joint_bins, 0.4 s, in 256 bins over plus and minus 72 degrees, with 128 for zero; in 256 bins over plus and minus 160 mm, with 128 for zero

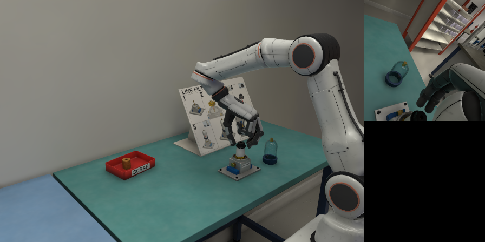R joints 1 20 91 -67 122 99, 522 -117 125, -2 -1 -100, -76 -65 2, 38, tips 21 37 176, 34 96 178, 9 96 178, -14 57 90, -31 56 81. Torso joints 437. Base. Camera -217 821 614, 71 -62 -33, -66 -76 0

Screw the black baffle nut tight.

122 99 165 130 65 103 71 128 128 128 128 128 128 128 128 128 128 128 131 129 128 131 128 128 128 128
